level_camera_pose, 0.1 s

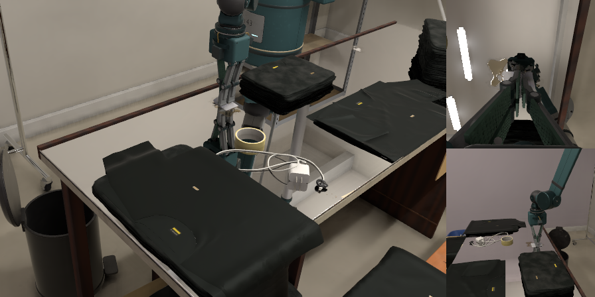R 55 698 1338, 0 100 0, -69 0 73, 2. Camera 1471, 4 55 83, 100 -7 0
R514674584500600500431500573002

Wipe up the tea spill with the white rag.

R512675586500600500431500573000
